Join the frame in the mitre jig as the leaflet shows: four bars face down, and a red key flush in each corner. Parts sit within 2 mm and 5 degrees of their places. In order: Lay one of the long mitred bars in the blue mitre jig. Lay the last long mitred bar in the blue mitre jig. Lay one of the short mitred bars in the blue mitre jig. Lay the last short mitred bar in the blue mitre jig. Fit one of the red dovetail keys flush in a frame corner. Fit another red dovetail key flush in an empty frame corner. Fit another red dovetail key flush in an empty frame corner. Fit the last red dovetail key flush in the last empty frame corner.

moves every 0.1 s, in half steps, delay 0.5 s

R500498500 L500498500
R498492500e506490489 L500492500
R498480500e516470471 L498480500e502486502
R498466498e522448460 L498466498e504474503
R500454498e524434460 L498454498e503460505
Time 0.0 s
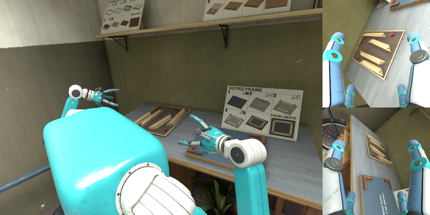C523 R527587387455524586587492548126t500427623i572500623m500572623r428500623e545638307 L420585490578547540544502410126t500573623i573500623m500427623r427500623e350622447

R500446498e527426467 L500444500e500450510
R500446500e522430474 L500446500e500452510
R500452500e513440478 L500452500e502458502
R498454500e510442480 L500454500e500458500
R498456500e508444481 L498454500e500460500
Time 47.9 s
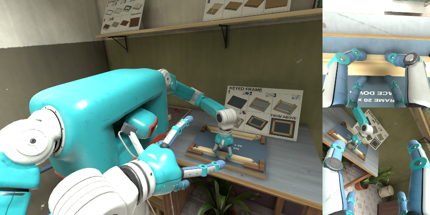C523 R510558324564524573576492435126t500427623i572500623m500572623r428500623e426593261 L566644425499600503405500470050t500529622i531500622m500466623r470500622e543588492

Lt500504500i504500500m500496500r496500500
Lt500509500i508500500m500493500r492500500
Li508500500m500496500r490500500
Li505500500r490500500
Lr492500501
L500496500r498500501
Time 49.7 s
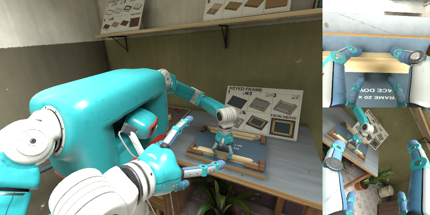C523 R510558324564524573576492435126t500427623i572500623m500572623r428500623e426593261 L567641425499600502404500470068t500541624i541500623m500459623r459500623e544587492

L516464613499452477500e419436565
L514470613499448475500e412460553
L510476612501444474500e408486542
L506480611501442474500e406508532
L501486604502442472500e408522522
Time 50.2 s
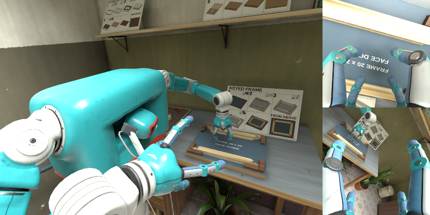C523 R510558324564524573576492435126t500427623i572500623m500572623r428500623e426593261 L571628445507600502415507448068t500541624i541500623m500459623r459500623e535572509

L498492602500442471500
L493494595500442471500
L490496592498442471500
L487498585496442471500
L483500582495442473500
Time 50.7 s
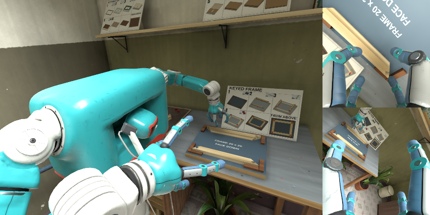C523 R510558324564524573576492435126t500427623i572500623m500572623r428500623e426593261 L575621476527596510454522414068t500541624i541500623m500459623r459500623e511563522

L478500579493444472500
L475498574491444472500
L471498572489442473500
L470498569487442475500
L466498567484444476500
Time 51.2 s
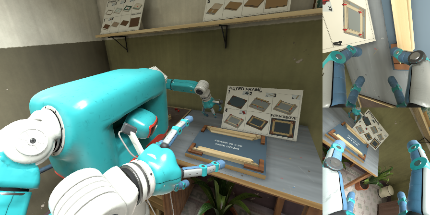C523 R510558324564524573576492435126t500427623i572500623m500572623r428500623e426593261 L574620502541587527511525404068t500541624i541500623m500459623r459500623e490572523

L463498564482444476500
L457498561482442476500e466540465
L454498558482442478500e471540463
L448498553482444478500
L445498550484444476500
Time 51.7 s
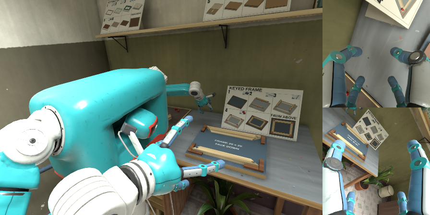C523 R510558324564524573576492435126t500427623i572500623m500572623r428500623e426593261 L566620523543580543563508423068t500541624i541500623m500459623r459500623e475582517

L441496547484442478500
L438496545480442480500
L434498542477444483500
L431498539475444485500
L425496536476442487500
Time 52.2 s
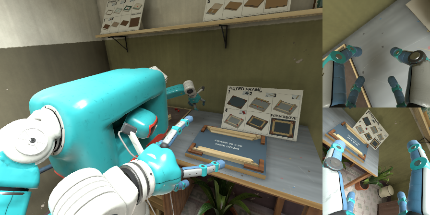C523 R510558324564524573576492435126t500427623i572500623m500572623r428500623e426593261 L554620539535579551592481467068t500541624i541500623m500459623r459500623e466592508

L422496533474442487500
L419498528474444489500e478494496
L413500527473442490500e473486501
L407500524473442492500
L402502521473442492500
